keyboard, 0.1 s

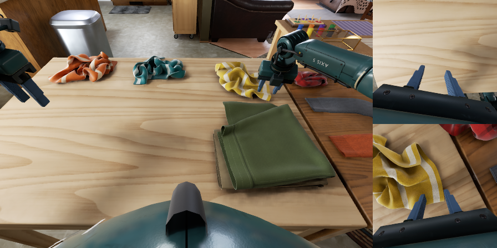R 309 417 555, 8 95 30, 96 0 -27, 45. L -372 279 335, 3 100 9, 96 0 -27, 50. Base. Head 0 48. Camera 1259, 0 74 67, 100 0 0

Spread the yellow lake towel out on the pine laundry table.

R> f4 s1
